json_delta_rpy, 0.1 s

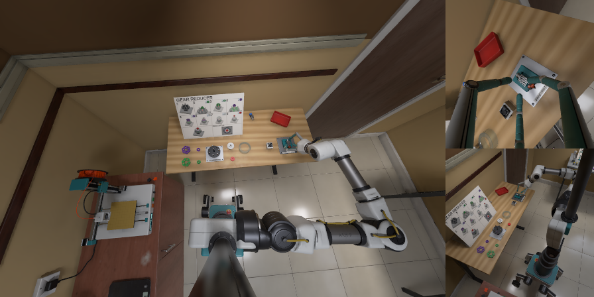R 531 -442 855, 52 5 -85, -85 -8 -52, 41, tips 0 -27 199, 23 13 200, -23 13 199. Base. Camera 139 -10 1753, 36 1 -93, 1 -100 -1

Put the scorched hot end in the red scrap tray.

{"arm": {"position": {"x": -0.3, "y": -0.9, "z": 0.0}, "rotation": {"roll": 0.0, "pitch": -0.2, "yaw": 0.0}, "grip": 0.25}}
